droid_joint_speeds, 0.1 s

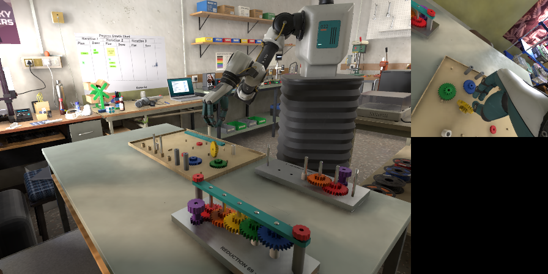R joints 11 28 106 -1 -94 54, 448 -444 952, 0 0 -100, 59 -80 0, 5, tips 15 36 123, 23 55 124, 6 58 124, -10 43 57, -22 41 52. Torso joints 405. Base. Camera 1265 -348 1160, -94 -16 -30, -16 99 -3

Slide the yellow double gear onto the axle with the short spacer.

[-0.34, 0.57, 0.08, 0.46, 0.11, 0.51, 0.96, 0.000, -0.019, 0.015, 0.000, 0.000, 0.000, 0.000, -0.005, 0.013, 0.000, -0.015, 0.045, 0.000, -0.010, 0.040, 0.000, 0.000, 0.000, -0.01]
